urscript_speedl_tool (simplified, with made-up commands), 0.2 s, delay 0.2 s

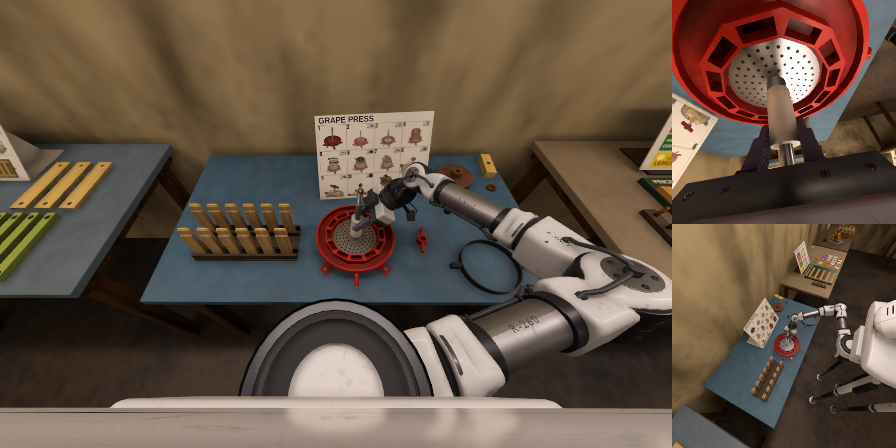R 63 571 417, -62 78 0, 0 0 -100, 34. Base. Head 0 54. Camera 1464, 0 81 58, 100 0 0

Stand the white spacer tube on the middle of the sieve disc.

speedl(in_tool([0.000, 0.000, 0.000, 0.00, 0.02, 0.00]), a=5)
rq_move(116)
set_base([0.000, 0.000, 0.00])
set_head([0.00, 0.00])
